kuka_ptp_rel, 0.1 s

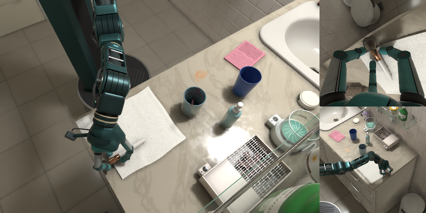R joints 68 64 46 -28 -62 -136, 296 -671 28, 9 -29 -95, 30 92 -25, 38, tips 0 -27 152, 24 14 152, -24 14 152. Torso joints 486. Camera 448 -810 670, -7 47 -88, 98 18 2

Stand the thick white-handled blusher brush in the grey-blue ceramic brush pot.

PTP_REL {A1 0.00, A2 0.23, A3 -0.92, A4 -0.17, A5 0.59, A6 0.36}
GRIP(38.5)
